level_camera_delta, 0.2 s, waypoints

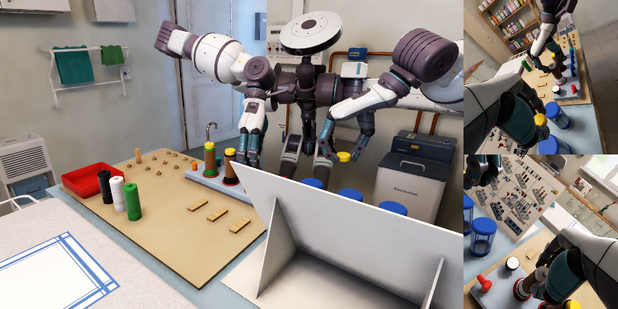R 58 331 767, 0 100 0, -38 0 -92, 29, tips 21 32 153, 30 81 155, 6 81 154. L 262 265 630, 0 100 0, 98 0 -18, 21, tips 22 -38 153, 30 -79 155, 6 -80 154. Base. Camera 479, -1 38 92, 100 2 0

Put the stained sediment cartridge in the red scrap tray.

R501484500500500500485t503525493i499483495m500493497 L500500500500500500485t502479493i499515495m500507497 B500500500
